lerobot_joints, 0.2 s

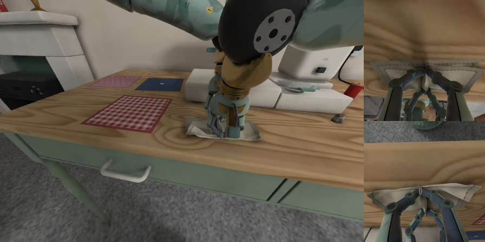R joints 84 27 -101 126 55 -86 10, 322 -20 10, 24 1 -97, -4 100 0, 0, tips 0 -10 96, 0 0 96. L joints 96 13 -110 87 -78 73 -17, 376 -17 9, -22 -1 -97, 4 -100 0, 0, tips 0 7 95, 0 -4 94. Torso joints 261. Camera 125 17 167, 81 16 -56, 20 -98 0
{"right_j1.pos": 83.8, "right_j2.pos": 27.5, "right_j3.pos": -101.3, "right_j4.pos": 126.1, "right_j5.pos": 54.9, "right_j6.pos": -85.7, "right_j7.pos": 10.1, "right_grip.pos": 0, "right_thumb_x.pos": 0.0, "right_thumb_y.pos": -10.2, "right_thumb_z.pos": 96.0, "right_index_x.pos": 0.0, "right_index_y.pos": 0.5, "right_index_z.pos": 96.4, "left_j1.pos": 96.1, "left_j2.pos": 13.1, "left_j3.pos": -109.7, "left_j4.pos": 87.5, "left_j5.pos": -78.3, "left_j6.pos": 73.0, "left_j7.pos": -16.7, "left_grip.pos": 0, "left_thumb_x.pos": 0.0, "left_thumb_y.pos": 6.9, "left_thumb_z.pos": 94.7, "left_index_x.pos": 0.0, "left_index_y.pos": -3.7, "left_index_z.pos": 93.7, "t1.pos": 261.2}

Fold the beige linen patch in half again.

{"right_j1.pos": 83.8, "right_j2.pos": 27.4, "right_j3.pos": -101.4, "right_j4.pos": 126.2, "right_j5.pos": 54.8, "right_j6.pos": -85.8, "right_j7.pos": 10.3, "right_grip.pos": 0, "right_thumb_x.pos": 0.0, "right_thumb_y.pos": 1.8, "right_thumb_z.pos": 91.0, "right_index_x.pos": 0.0, "right_index_y.pos": -14.5, "right_index_z.pos": 87.4, "left_j1.pos": 96.1, "left_j2.pos": 13.0, "left_j3.pos": -109.6, "left_j4.pos": 87.2, "left_j5.pos": -78.2, "left_j6.pos": 73.2, "left_j7.pos": -16.8, "left_grip.pos": 0, "left_thumb_x.pos": 0.0, "left_thumb_y.pos": -1.1, "left_thumb_z.pos": 91.7, "left_index_x.pos": 0.0, "left_index_y.pos": 6.3, "left_index_z.pos": 89.7, "t1.pos": 261.0}
